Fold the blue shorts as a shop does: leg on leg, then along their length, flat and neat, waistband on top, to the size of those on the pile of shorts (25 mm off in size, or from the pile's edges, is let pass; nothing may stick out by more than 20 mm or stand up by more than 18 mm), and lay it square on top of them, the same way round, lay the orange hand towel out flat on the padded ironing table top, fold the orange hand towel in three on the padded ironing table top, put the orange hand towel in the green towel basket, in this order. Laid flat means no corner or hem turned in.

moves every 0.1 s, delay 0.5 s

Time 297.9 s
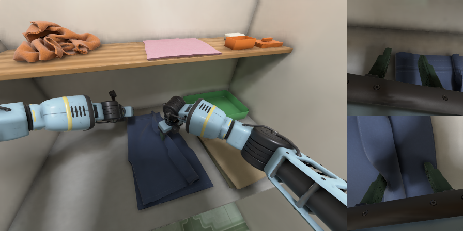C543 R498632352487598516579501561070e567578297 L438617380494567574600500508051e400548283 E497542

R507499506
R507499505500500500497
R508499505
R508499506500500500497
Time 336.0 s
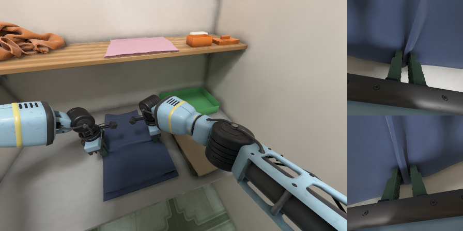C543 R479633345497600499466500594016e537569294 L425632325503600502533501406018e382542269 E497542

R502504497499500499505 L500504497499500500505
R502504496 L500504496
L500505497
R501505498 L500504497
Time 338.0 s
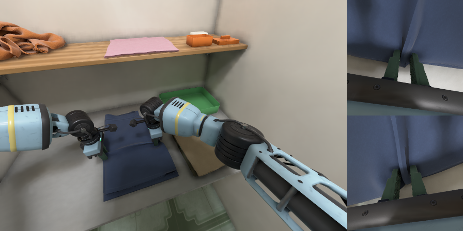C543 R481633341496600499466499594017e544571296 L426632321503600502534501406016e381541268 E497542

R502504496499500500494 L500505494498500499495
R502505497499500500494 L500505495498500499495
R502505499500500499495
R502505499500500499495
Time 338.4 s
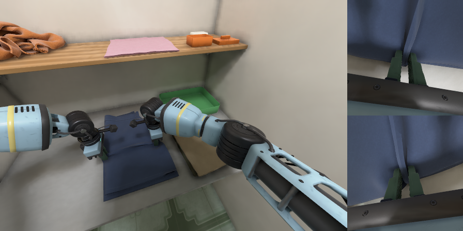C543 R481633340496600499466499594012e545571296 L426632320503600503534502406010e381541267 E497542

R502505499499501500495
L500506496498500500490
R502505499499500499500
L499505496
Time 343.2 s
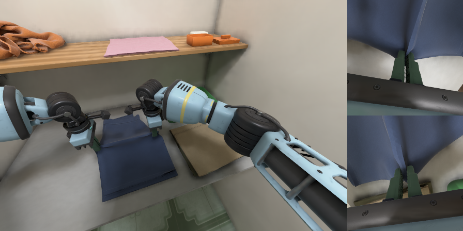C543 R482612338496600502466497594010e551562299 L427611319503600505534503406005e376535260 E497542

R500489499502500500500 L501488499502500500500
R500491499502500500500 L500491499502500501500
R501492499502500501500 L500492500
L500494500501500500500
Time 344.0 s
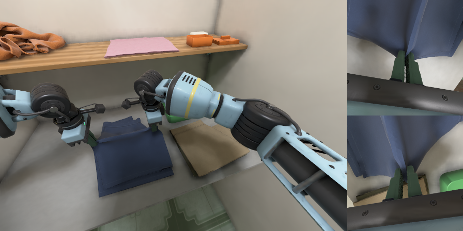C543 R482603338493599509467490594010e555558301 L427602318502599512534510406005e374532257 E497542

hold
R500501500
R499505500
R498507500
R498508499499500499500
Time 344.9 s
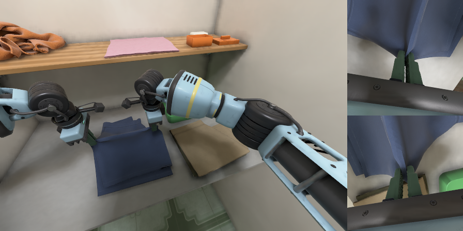C543 R482604338493599509467489594010e554558300 L427602318503599512534510406005e374532256 E497542

R498511500
R497511499
R497511499
R498510500499500500500
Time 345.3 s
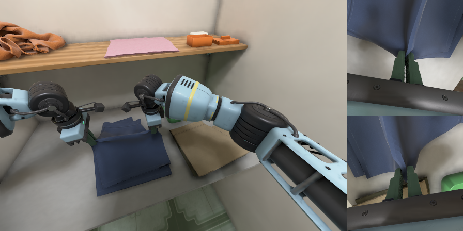C543 R481608337494600508467491594010e553560300 L427602318503599512534510406005e374532256 E497542

R499509500
R499508500
R499506500500500500512
hold
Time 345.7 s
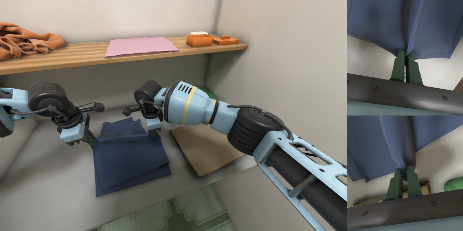C543 R480614337494600507466492594010e552563299 L427602318503599512534510406005e374532256 E497542

hold
hold
R500500499500500499518
hold
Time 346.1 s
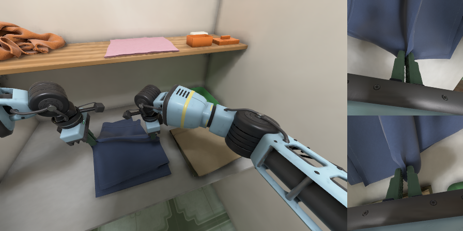C543 R479617337494600506467493594010e551564299 L427602318503599512534510406005e374532256 E497542

hold
hold
R501499501499500502500
R504497502498500503500
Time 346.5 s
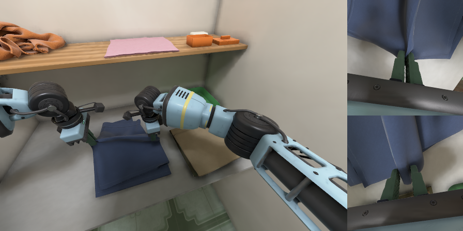C543 R479618337494600506467493594029e550564299 L427602318503599512534510406005e374532256 E497542

R508496503498499504504
R509495503498499505500
R509495503497500506503
R510495503496500506500
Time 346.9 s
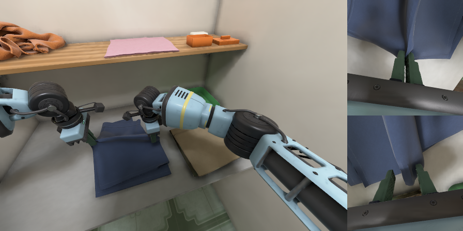C543 R479618337495600506466493594040e551564299 L427602318503599512534510406005e374532256 E497542

R510496504496500507503 L500500500
R510498504496499508500
R510499503495499509500
R510499503495500510500
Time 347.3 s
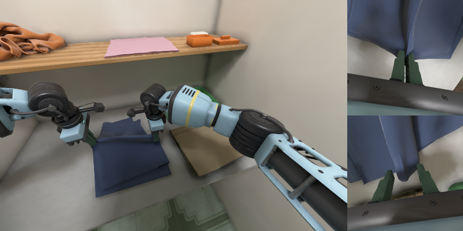C543 R483616338488599502466494594047e557565300 L427602318503599512534510406005e374532256 E497542

R509499503495500511500
R508501503494500513500
R508503503494500514503
R508504503494500514500
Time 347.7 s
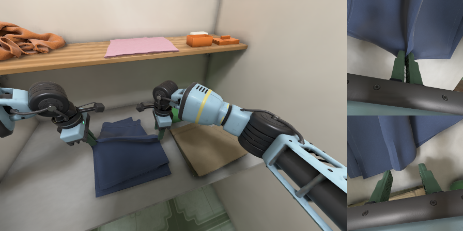C543 R487614340477597496466496594050e564568300 L427602318503599512534510406005e374532256 E497542

R507504502494499514504
R506504502495499514500
R505505502495500513500
R505505502495500512500
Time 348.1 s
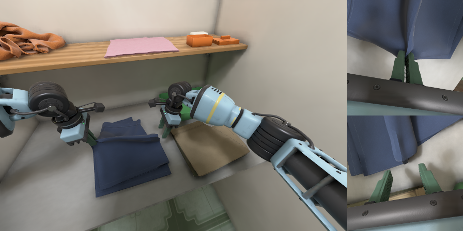C543 R491615341460591488467498594050e572573298 L427602318503599512534510406005e374532256 E497542

R505505501496500510500
R504505501497500508500
R503504501497500506500
hold
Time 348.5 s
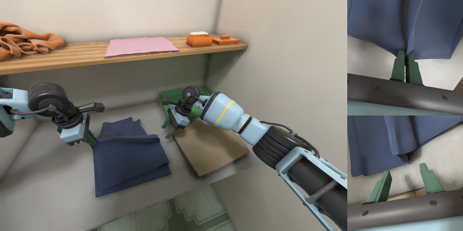C543 R494616343442579480466499594054e577579296 L427602318503599512534510406005e374532256 E497542

hold
hold
hold
R500501496501500498500
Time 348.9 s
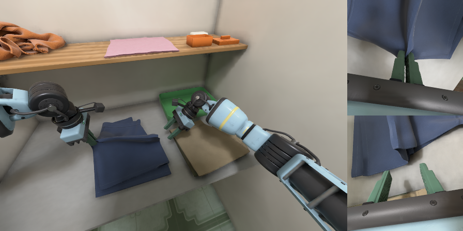C543 R496618343431568476466500594054e578583294 L427602318503599512534510406005e374532256 E497542

R500501492502500495495
R500502490502500493500
R500502489503500492495
R499502487503500492500
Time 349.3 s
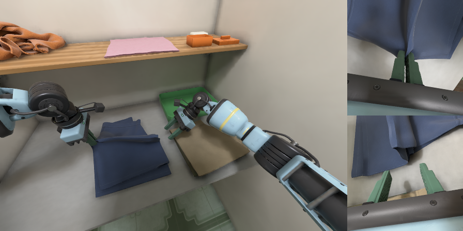C543 R496619343430567475466500594054e578584294 L427602318503599512534510406005e374532256 E497542

R499502486503500491495
R500503486503500490500
R499503486504500490494
R498503486504500490500
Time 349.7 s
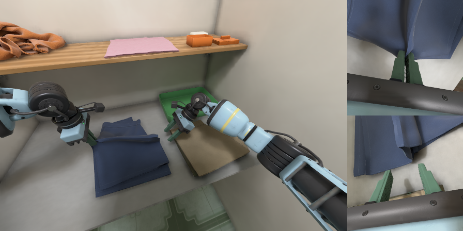C543 R496620339437574477466500594044e581583293 L427602318503599512534510406005e374532256 E497542

R498503485503500490495
R498503485503500489500
R498504486504500489496
R497505486504500490500
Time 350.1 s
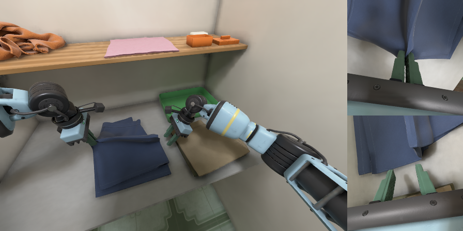C543 R496621333448584482466500594033e583581294 L427602318503599512534510406005e374532256 E497542

R497506486503500490497
R496507487503500490500
R496509488503500490496
R496509489503500491500
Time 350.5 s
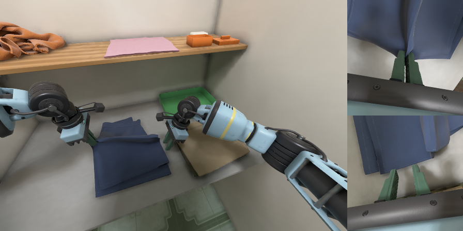C543 R495622326463592487467500594024e581579295 L427602318503599512534510406005e374532256 E497542

R497509490503500492500
R497508490503500492500
R497508492503500493495
R496507493502499494500
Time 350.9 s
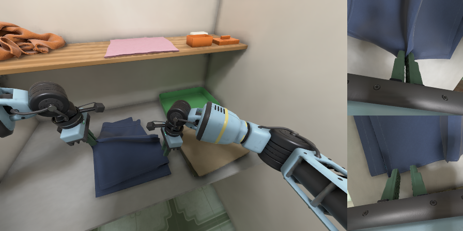C543 R493626321477597492467500594017e577577296 L427602318503599512534510406005e374532256 E497542

R497507494501500495500
R498503496501500497500
hold
R500500500
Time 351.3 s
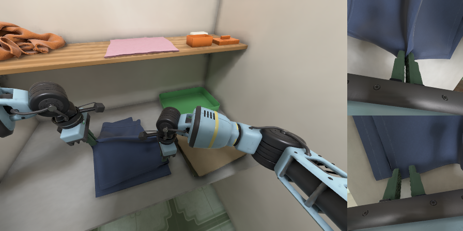C543 R492629317488599497467499594012e572577297 L427602318503599512534510406005e374532256 E497542

hold
hold
R500502500
R500504500
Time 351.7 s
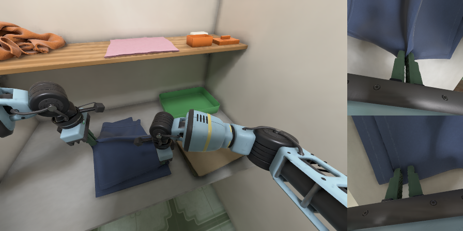C543 R491631315493600498466500594012e569577297 L427602318503599512534510406005e374532256 E497542

R500505500
R500505500
hold
R500502500
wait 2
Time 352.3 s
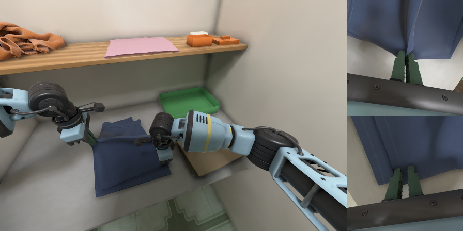C543 R491632315493600498466500594012e569578297 L427602318503599512534510406005e374532256 E497542

R501501497
R501501495
R502501493
R503501492
R503501492
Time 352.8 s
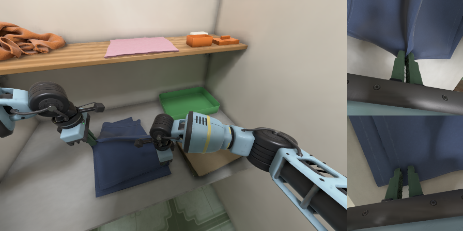C543 R491633315493600498466500594012e569578297 L427602318503599512534510406005e374532256 E497542

R503501492
R503501491
R502501490
R502501491
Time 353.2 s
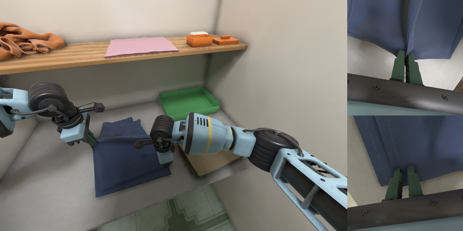C543 R492633313493600498466499594012e570578297 L427602318503599512534510406005e374532256 E497542

R503501492
R503501493
R502501494
hold
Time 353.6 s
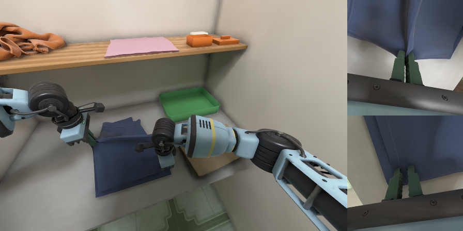C543 R493633309493600498466499594012e572579296 L427602318503599512534510406005e374532256 E497542

hold
R500501499
hold
hold
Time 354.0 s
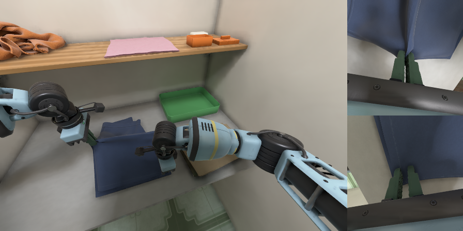C543 R494633306493600498466499594012e573579296 L427602318503599512534510406005e374532256 E497542

hold
R500498500
R500496499
R500494499
R500492500500499499500
R500490500
R500489500500501500500
R500487501500503502500
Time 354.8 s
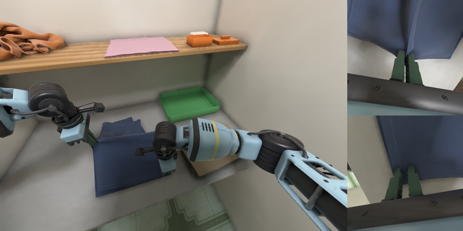C543 R494632306493600498466500594012e573579296 L427602318503599512534510406005e374532256 E497542

R500487502500504503500
R500486504500506504500
R501485507500509505500
R502484510500511507500
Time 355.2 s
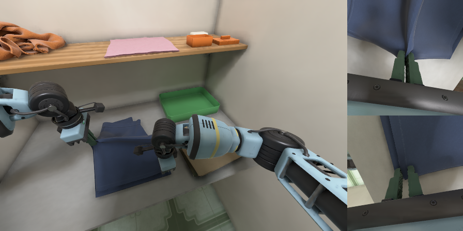C543 R494628306494600498466500594012e573577297 L427602318503599512534510406005e374532256 E497542

R503484513500513508500
R503484515499514509500
R504483517500515510500
R505482519500516510500
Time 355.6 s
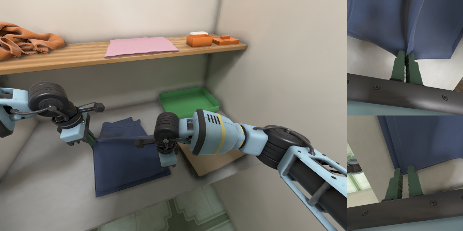C543 R494622308488599499475498597012e576576297 L427602318503599512534510406005e374532256 E497542

R505483520500515509500
R505484521500514509500
R506484521500514509500
R506485520500512507500
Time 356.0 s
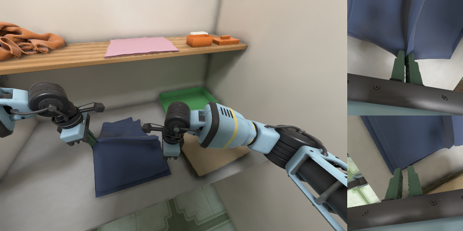C543 R495615314475597503497496600012e583575296 L427602318503599512534510406005e374532256 E497542

R505486520500511506500
R505487518500510506500
R505489515500508505500
R503493509
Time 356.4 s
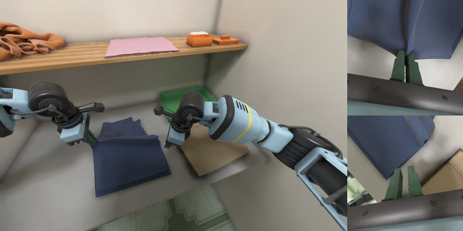C543 R498607323463592509520498598012e589575295 L427602318503599512534510406005e374532256 E497542

hold
hold
hold
hold
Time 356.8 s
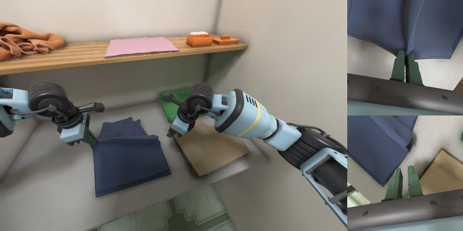C543 R500602331457589515534500594012e592574294 L427602318503599512534510406005e374532256 E497542

L502499499500501500500 B501500502
L504499499 B503500504
L506500498500502500500 B506500507
L509501498500502500500 B508500511
L511500497500503500500 B510499514
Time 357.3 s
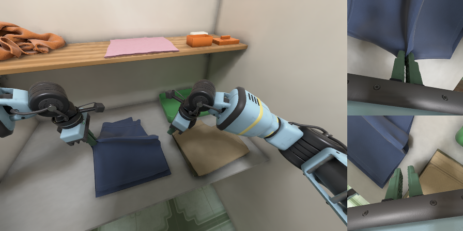C543 R500601332457589516535501594012e592574294 L427602318503599512534510406005e374532256 E497542

L513499496500503500500 B512499515
L515499496500503500500 B514500517
L515500495500504500500 B515500519
L514501495500504500500 B515500520
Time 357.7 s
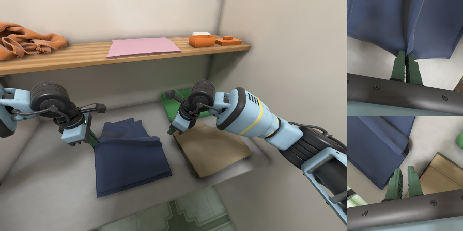C543 R500601332457589516535500594012e592574295 L430602317503599512531510406005e375532258 E497542

L516500494500504500500 B515500520
L517499494500504500500 B514499519
L515499493500504500500 B514499519
L514499493500504500500e506494505 B513500518
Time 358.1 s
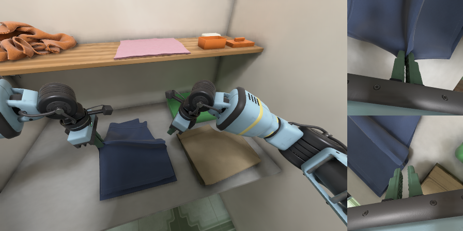C543 R500601332457589516535500594012e592574294 L436602315503599512526511404005e377531260 E497542

L512500495500503499500 B512500516
L510500495500502500500 B511500514
L509499495500502500500 B509500512
L507499497500502500500 B507499509
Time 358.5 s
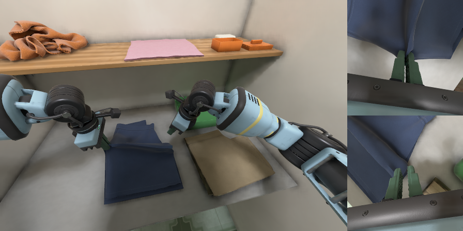C543 R500601332457589516535500594012e591574294 L443602313504599512520511403005e379530263 E497542

L504499497 B504499505
B502500502
hold
L500500500
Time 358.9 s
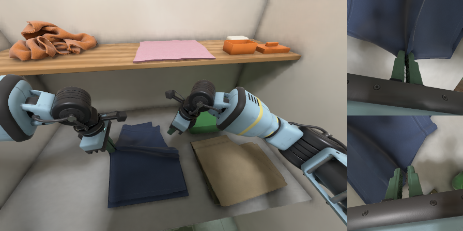C543 R500601332457589515535501594012e592574294 L448602311505599512516511402005e382529265 E497542

hold
hold
hold
hold
